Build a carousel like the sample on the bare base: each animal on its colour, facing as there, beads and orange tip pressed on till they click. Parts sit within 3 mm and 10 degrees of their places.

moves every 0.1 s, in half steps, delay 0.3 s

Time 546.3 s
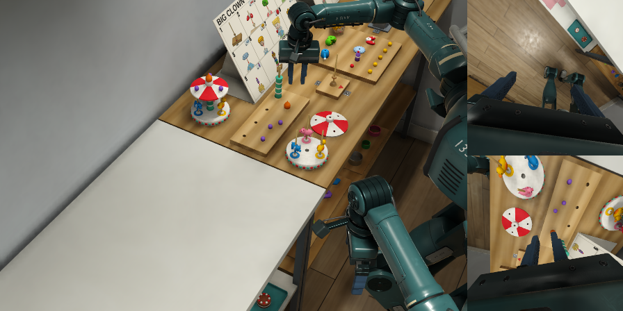C545 R539774603500600499400500502024e613726617 L557757428499600500504500600110e588722363

R473518565
R483526542
R491524521
R499516507
R500508500
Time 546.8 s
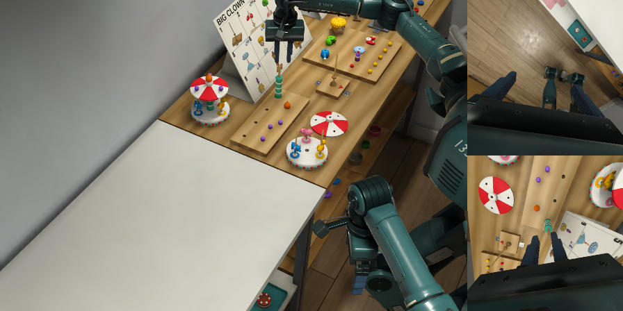C545 R531775628500600499400500500024e604725614 L557757428499600500504500600110e588722363

R500504500502500499500
hold
hold
hold
R502484504
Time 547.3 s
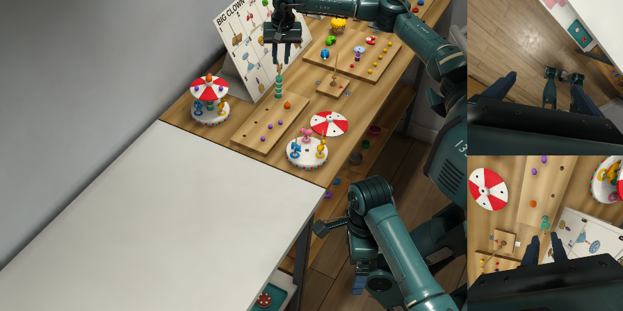C545 R530778630500600500400500500024e604726614 L557757427499600500504500600110e588722363

R502470510
R504484514
R501510513
R501522508
R499516503
